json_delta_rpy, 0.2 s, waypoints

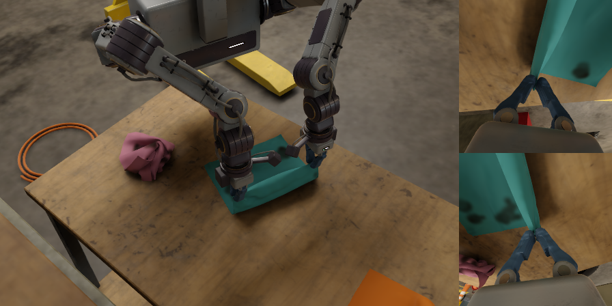R 407 -102 75, -1 0 -100, 100 1 -1, 2. L 407 105 75, -1 0 -100, -100 0 1, 2. Base. Camera 1017 -397 927, -62 29 -73, 46 89 -4

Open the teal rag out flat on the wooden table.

{"right": {"position": {"x": 41.6, "y": 0.3, "z": -38.0}, "rotation": {"roll": 0.1, "pitch": -0.9, "yaw": 0.1}, "grip": 0.00}, "left": {"position": {"x": 41.6, "y": 0.3, "z": -38.0}, "rotation": {"roll": -0.1, "pitch": -0.9, "yaw": -0.1}, "grip": 0.00}}
